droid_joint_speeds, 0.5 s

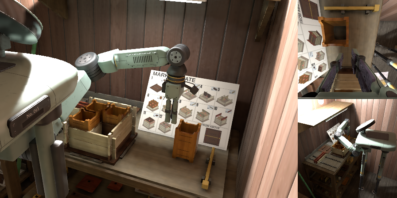R joints 6 116 76 89 64 103 -3, 503 -416 199, 1 0 -100, -99 16 -1, 24. Torso joints 603. Base. Camera -379 -470 663, 90 15 -41, 19 -98 6

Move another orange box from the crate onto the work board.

[-0.62, -0.04, -0.33, 0.48, -0.14, 0.07, 0.03, 0.80, -0.002, 0.000, 0.000, 0.000]
